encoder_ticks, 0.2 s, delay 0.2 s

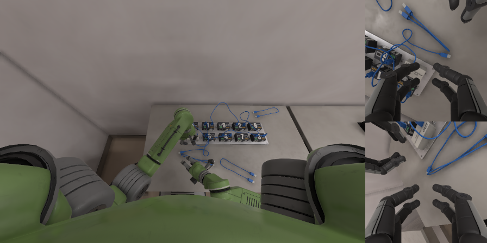R joints -70 -68 27 126 -9 -59 -130, 229 -30 132, 50 43 -75, -50 -56 -66, 26, tips 18 -21 147, 18 21 147, -18 21 147, -18 -21 146. L joints -34 -37 84 52 45 -117 10, 373 -36 137, 0 -13 -99, -43 90 -11, 27, tips 19 22 147, 18 -21 147, -18 -21 146, -18 21 147. Torso joints 810. Base. Head 0 60. Camera 97 -1 839, 50 0 -87, 0 -100 0
1251,1279,2351,3485,1940,1381,566,26,18,-21,147,18,21,147,-18,21,147,-18,-21,146,1656,1632,3001,2640,2563,719,2156,27,19,22,147,18,-21,147,-18,-21,146,-18,21,147,810,0,0,2048,2047,2734

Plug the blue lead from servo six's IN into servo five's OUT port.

1251,1279,2351,3484,1940,1380,566,26,18,-21,146,18,21,147,-18,21,146,-18,-20,146,1661,1570,2993,2676,2527,740,2440,27,19,21,147,18,-21,146,-18,-21,146,-18,21,146,810,0,0,2048,2046,2734
